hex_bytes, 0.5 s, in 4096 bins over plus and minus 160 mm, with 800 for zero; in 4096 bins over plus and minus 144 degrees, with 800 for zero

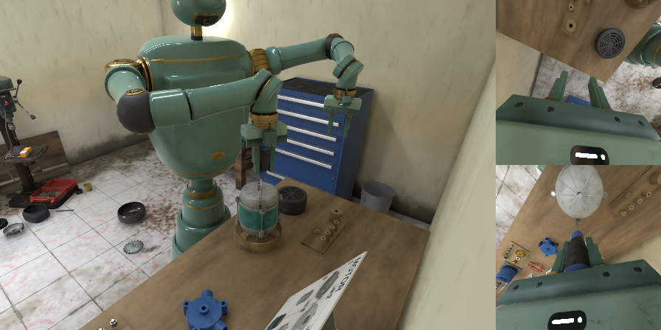R 46 372 686, 2 100 -7, 93 1 36, 29. L 313 364 931, 0 100 0, -91 0 41, 40. Base. Camera 676, 1 47 88, 100 -1 0

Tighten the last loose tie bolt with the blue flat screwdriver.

8057FE8028497FDB91D3F800800800800800800A3D800800800
